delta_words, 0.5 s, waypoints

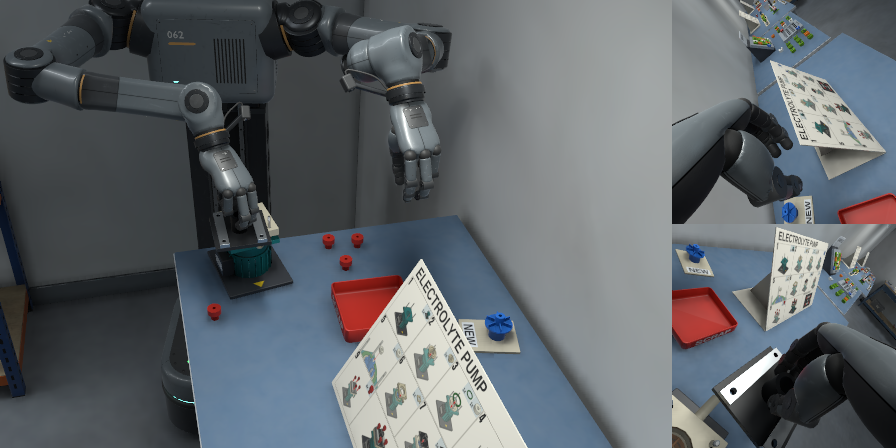R -165 840 1211, 0 100 2, 54 2 -84, 22, tips 16 28 123, 25 66 124, 6 66 125, -13 42 57. L 132 700 1106, 1 100 1, -35 -1 94, 33, tips 16 -22 124, 26 -72 125, 6 -72 125, -13 -41 67. Base. Camera 1066, 1 58 82, 100 -2 0

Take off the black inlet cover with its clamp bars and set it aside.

R right 1 down 43 near 95 cw 7 close 15t504529489i499485495m500485494r500500500 L right 0 open 1t500500500i500500500m500500500r500500500 B500500500
